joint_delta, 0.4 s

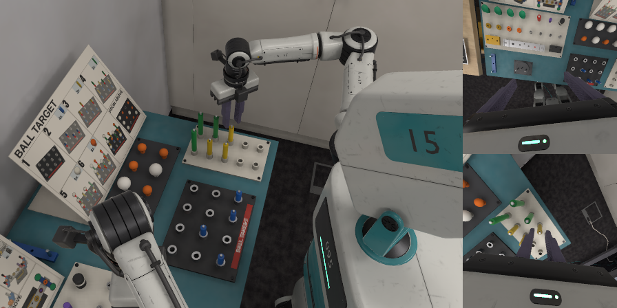R joints 67 107 -73 108 -85 83 -117, 285 -553 964, 0 0 -100, -88 -48 0, 29. L joints 121 14 -90 70 116 -107 60, 470 59 1216, 0 0 -100, 0 -100 0, 128. Torso joints 399. Camera 374 313 1949, -7 -60 -80, -100 4 6

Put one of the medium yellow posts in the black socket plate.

R477493463501485442506500
